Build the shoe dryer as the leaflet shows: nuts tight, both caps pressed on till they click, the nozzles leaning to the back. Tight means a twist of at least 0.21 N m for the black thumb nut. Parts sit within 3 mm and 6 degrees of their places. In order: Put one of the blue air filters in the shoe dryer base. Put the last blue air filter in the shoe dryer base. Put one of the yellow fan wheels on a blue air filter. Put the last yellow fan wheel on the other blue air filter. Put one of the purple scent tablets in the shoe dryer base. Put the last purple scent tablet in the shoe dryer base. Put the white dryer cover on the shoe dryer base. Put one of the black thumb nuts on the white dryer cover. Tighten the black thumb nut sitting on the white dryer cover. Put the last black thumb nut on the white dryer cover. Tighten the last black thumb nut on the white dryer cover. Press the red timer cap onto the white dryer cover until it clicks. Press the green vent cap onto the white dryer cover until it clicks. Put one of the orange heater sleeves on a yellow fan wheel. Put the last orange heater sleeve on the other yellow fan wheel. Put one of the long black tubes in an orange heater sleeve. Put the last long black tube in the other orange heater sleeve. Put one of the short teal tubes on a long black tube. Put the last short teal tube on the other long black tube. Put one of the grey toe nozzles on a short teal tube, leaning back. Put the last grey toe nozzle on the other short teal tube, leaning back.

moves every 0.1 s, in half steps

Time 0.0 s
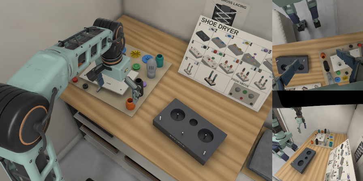C554 R480675374499600498415500553138e451580294

hold
B501501500
B503504500
B505509500
B508514500
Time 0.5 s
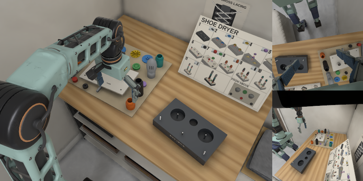C554 R479675375499600498415500553138e450580296

B511518500
B513522500
B515525500
B517528500
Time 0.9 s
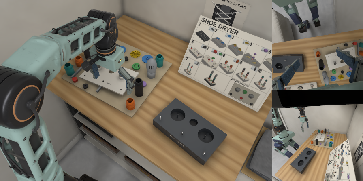C554 R474675385499600498415500553138e445580306

B519531500
B520533500
B521535500
B522536500
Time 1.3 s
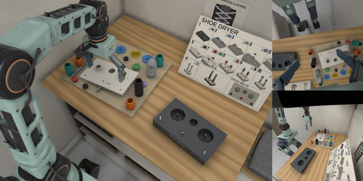C554 R466675400499600498415500553138e437580321

B522537500
B522537500
B521536499
B521535499
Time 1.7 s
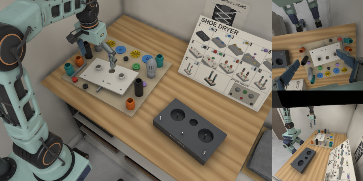C554 R458675415499600498415500553138e428580338

B521534500
B519531500
B517529500
B515526500
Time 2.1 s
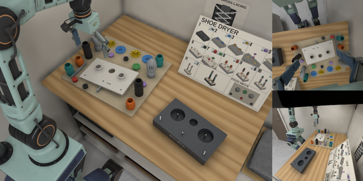C554 R449675432499600498415500553138e421580352

B514523500
B512519500
B509515500
B506511500
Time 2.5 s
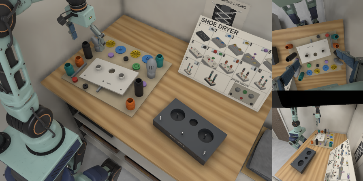C554 R445675440499600498415500553138e416580361

B504507500
hold
hold
hold
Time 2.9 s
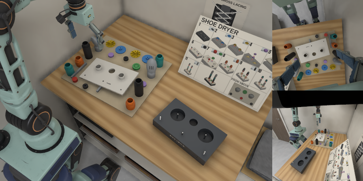C554 R444675442499600498415500553138e415580363

hold
R508510513500500500460
R517520529500500500460
R528536548500502500460
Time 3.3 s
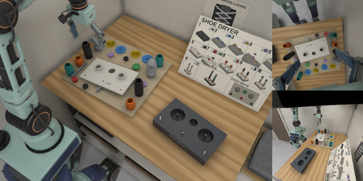C554 R446677445499600498415500553131e417581367

R536546561500502500460
R540556573500502500460
R542560580500502500460
R541560578503502499460
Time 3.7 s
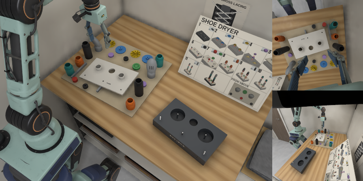C554 R454689460499600497416500555076e426588384

R541560578503502499460
R544560581503502499469
R546562581
R544560576503502499500
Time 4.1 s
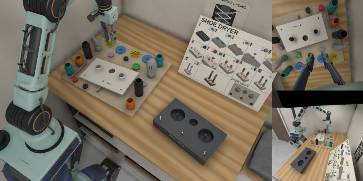C554 R463700475499600497417500556030e435601401

R541558571
R536550561503502499500
R529540550
R520528534
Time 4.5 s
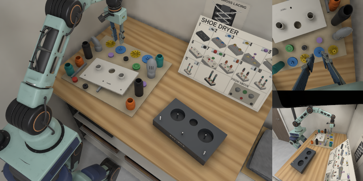C554 R472713491499600497418500557030e441617414

R512518521
R505508510
R501502503
hold
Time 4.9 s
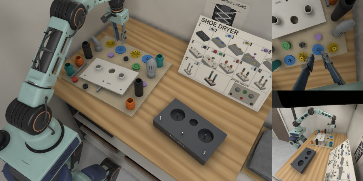C554 R474716494499600498418500557030e442620416

hold
R498512499
R496524499
R495538496
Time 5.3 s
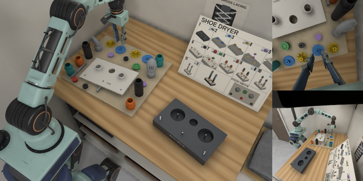C554 R474718494499600498418500557030e442621416

R495546496
R497544497
R498536499
R498522499
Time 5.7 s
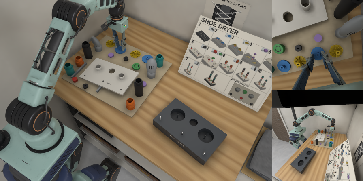C554 R473727493499600498418500557030e443623418

R498514499
R500508500
hold
hold
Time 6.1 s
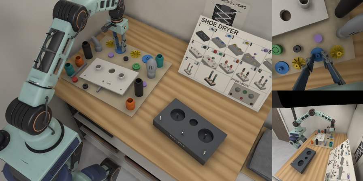C554 R473730493499600498418500557030e443624418

R500500500500502500477
hold
hold
hold
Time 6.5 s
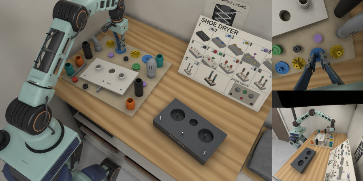C554 R473730493499600498418500558017e443624418

hold
hold
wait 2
R498480499
R499460496
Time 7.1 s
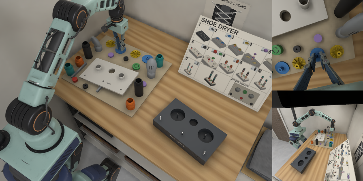C554 R473729493499600498418500558017e442623418

R508438482
R522430465
R538428445
R546434427
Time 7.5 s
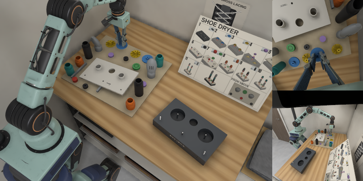C554 R477714486499600499418500557017e443613410

R552444416
R553456415
R554466411
R556472405
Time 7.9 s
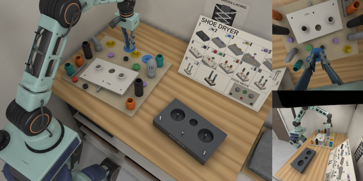C554 R488704467499600499418500557017e444602397

R557478403
R558484406
R559488404
R559490402
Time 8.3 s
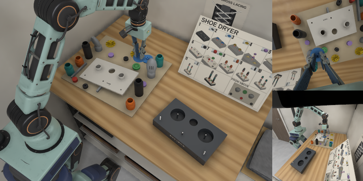C554 R499700448499600499418500557017e446596385

R559494404
R560498406
R558502406
R556506405
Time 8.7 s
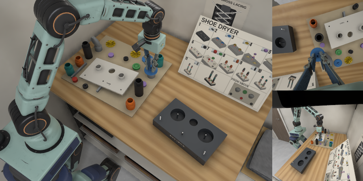C554 R514699424499600499418500558017e449593376

R558508406
R559508408
R557510408
R555514407
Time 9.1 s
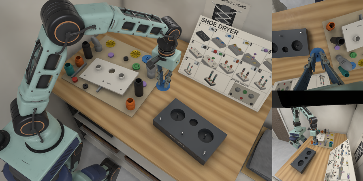C554 R526701403499600498418500557017e454594369

R553518408
R552522410
R546526423
R535530442
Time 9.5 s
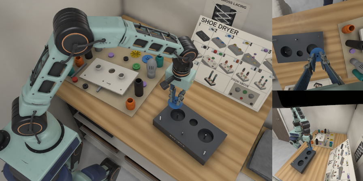C554 R536705385499600499418500558017e461597363

R522528467
R512522483
R504512493
hold
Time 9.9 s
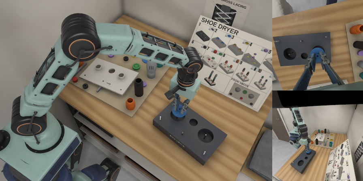C554 R540711378499600498418500557017e464600362

hold
hold
R499514504
R496526505
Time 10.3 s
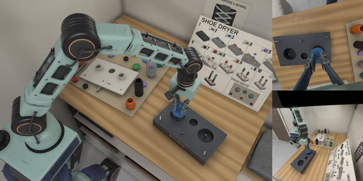C554 R540712379499600498418500558017e465600362

R496530505
R499526504
R499518502
R500512500
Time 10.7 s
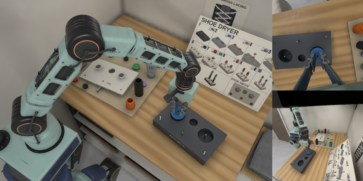C554 R540717379499600498418500558017e467602363

R500512500
R500514500
R499512502
R499510502
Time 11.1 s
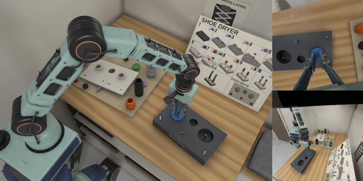C554 R540720379499600498418500558017e468603363

R499506502
hold
hold
R499508502
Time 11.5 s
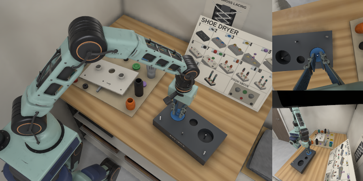C554 R540721379499600498418501558017e468603363

R499516502
R499522502
R499524502
R499522502
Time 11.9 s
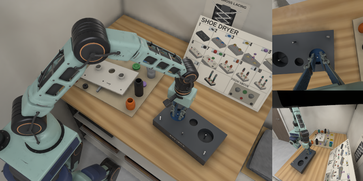C554 R540725379499600498418500558017e469605364

R499516502
R499508502
hold
hold
R499502502500500500514
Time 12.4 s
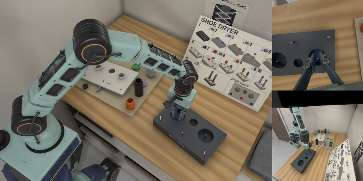C554 R540727379499600498418500558017e470605364

R499502502500500500507
hold
hold
R501490498
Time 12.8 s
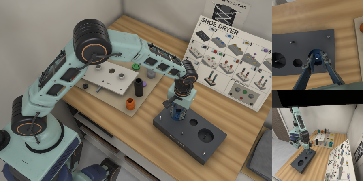C554 R540727380499600498418500557024e470606364

R501474498
R501452503
R501430511
R494422530500500500506
